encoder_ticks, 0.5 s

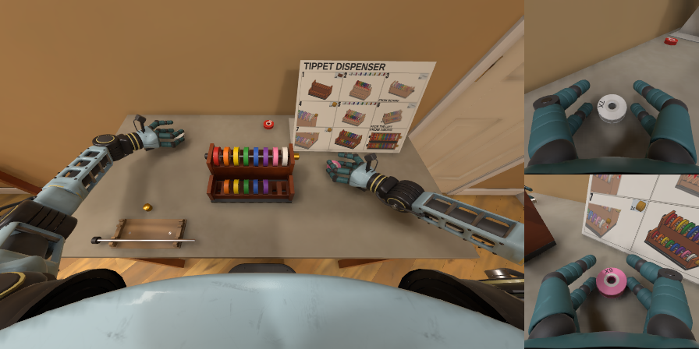R joints -5 78 -34 112 -131 -8 -78, 488 -265 28, 76 53 -37, 57 -82 -1, 39, tips 19 -28 131, 19 28 131, -19 29 131, -19 -29 131. L joints 37 50 -42 54 140 -46 -3, 642 351 34, 70 -63 -34, -67 -74 0, 57, tips 19 37 131, 19 -37 131, -19 -36 131, -19 37 130. Torso joints 705. Base. Head 0 58. Camera 122 0 541, 53 0 -85, 0 -100 0
1995,2940,1663,3325,563,1960,1160,39,19,-28,131,19,28,131,-19,29,131,-19,-29,131,2470,2618,1570,2664,3641,1526,2016,57,19,37,131,19,-37,131,-19,-36,131,-19,37,130,705,0,0,2048,2049,2709

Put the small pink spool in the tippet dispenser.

1937,2967,1735,3358,612,1972,1134,40,19,-28,131,19,28,131,-19,26,131,-19,-26,130,2469,2619,1570,2665,3641,1526,2016,58,19,37,131,19,-37,131,-19,-37,131,-19,37,131,705,0,0,2048,2049,2709
